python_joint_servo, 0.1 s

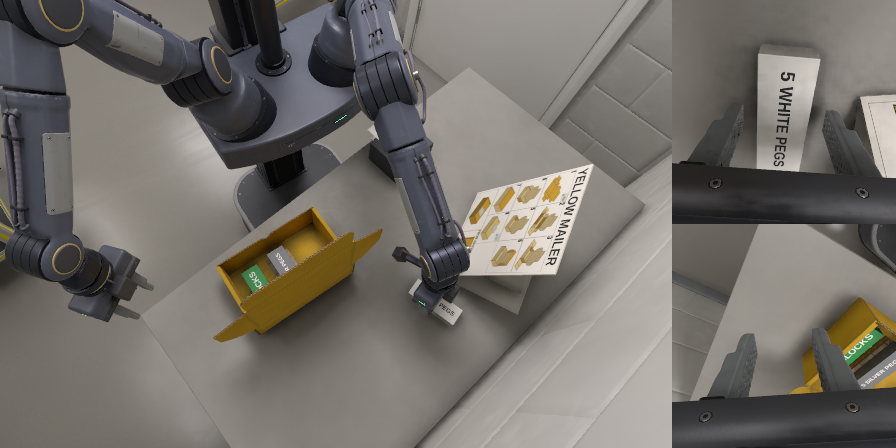R joints 28 17 -21 98 3 50 -91, 357 -506 206, 14 9 -99, -64 77 -2, 44. L joints -33 87 -41 48 22 53 31, 641 0 34, 13 5 -99, -31 95 0, 64. Torso joints 582. Base. Camera 699 -299 964, -32 21 -92, 55 83 0
right.servo_j([0.492, 0.291, -0.375, 1.711, 0.048, 0.867, -1.582])
right.gripper.move(0.044)
left.servo_j([-0.573, 1.515, -0.721, 0.842, 0.392, 0.922, 0.533])
left.gripper.move(0.064)
torso.move(0.582)
base.move(0.000, 0.000, 0.000)

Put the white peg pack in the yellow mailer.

left.servo_j([-0.563, 1.535, -0.716, 0.831, 0.393, 0.905, 0.535])
